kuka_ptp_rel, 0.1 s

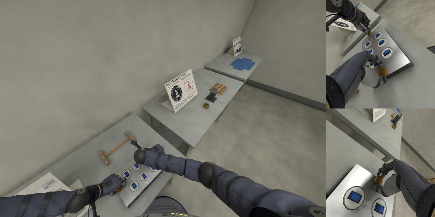R joints 30 -2 -77 75 -4 -103 117, 422 29 64, 0 0 -100, 68 -73 0, 27, tips 14 26 124, 25 68 125, 6 67 125, -10 40 61, -21 40 55. L joints 30 72 -102 119 -25 -23 71, 243 235 64, 0 1 -100, -67 74 0, 27, tips 16 -25 124, 24 -67 125, 6 -67 124, -10 -40 61, -22 -40 55. Torso joints 937. Base. Camera 131 -2 800, 70 -3 -71, -4 -100 0

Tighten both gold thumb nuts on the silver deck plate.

R: PTP_REL {A1 0.00, A2 0.02, A3 0.09, A4 0.05, A5 0.04, A6 -0.09, A7 0.03}
R: GRIP(35.4)
R: SET_thumb({thumb_x 0.0, thumb_y -1.2, thumb_z -0.1})
R: SET_middle({middle_x 0.1, middle_y 1.0, middle_z -0.1})
R: SET_ring({ring_x 0.0, ring_y 0.0, ring_z 1.0})
R: SET_little({little_x 0.2, little_y 0.0, little_z 1.4})
L: PTP_REL {A1 0.01, A2 0.01, A3 0.01, A4 -0.04, A5 0.00, A6 0.07, A7 0.02}
L: GRIP(32.7)
